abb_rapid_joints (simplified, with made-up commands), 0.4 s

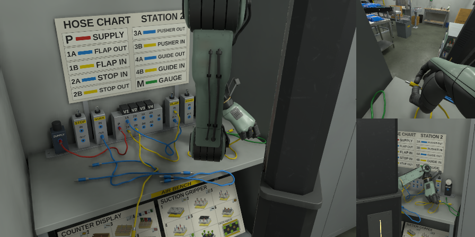R joints 79 9 96 -40 -109 139, 13 -475 102, -19 -45 -87, -77 62 -16, 0, tips 23 44 128, 26 68 130, 8 55 74, -14 52 66. Torso joints 761. Base. Camera -57 642 733, 28 -84 -46, -95 -32 0
MoveAbsJ [79.2,9.3,95.7,-39.5,-109.1,139.4], v10, fine, tool0;
g_MoveTo 0.0;
Set_thumb [22.6,43.5,127.7];
Set_index [25.9,68.3,130.1];
Set_middle [8.1,54.7,74.4];
Set_ring [-13.5,52.3,66.3];
Set_torso [761.1];
Set_base [0.0,0.0,0.0];

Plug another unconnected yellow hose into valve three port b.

MoveAbsJ [66.7,4.3,109.5,-42.2,-108.6,131.5], v300, fine, tool0;
g_MoveTo 0.3;
Set_thumb [26.3,67.5,112.6];
Set_index [29.7,46.3,114.0];
Set_middle [8.1,53.7,75.6];
Set_ring [-13.5,52.3,66.6];
